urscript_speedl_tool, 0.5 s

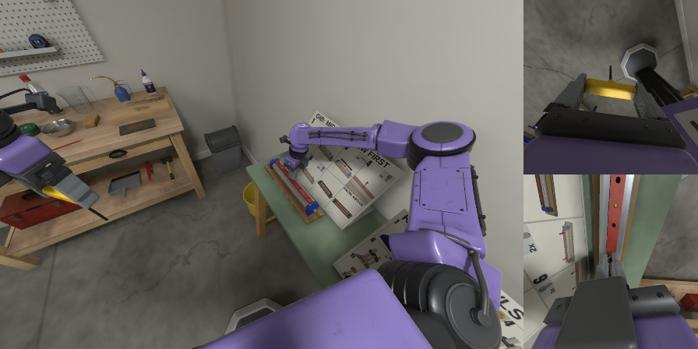R 134 583 493, 0 100 0, -72 1 -70, 8. L -360 277 188, 0 100 0, 97 0 -26, 83. Base. Camera 689, 0 76 65, 100 0 0

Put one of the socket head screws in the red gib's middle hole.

speedl(in_tool([-0.001, 0.000, 0.009, 0.00, 0.00, 0.00]), a=5) # right
rq_move(255) # right
speedl(in_tool([0.000, 0.000, 0.000, 0.00, 0.00, 0.00]), a=5) # left
rq_move(56) # left
set_base([0.000, 0.000, 0.000])
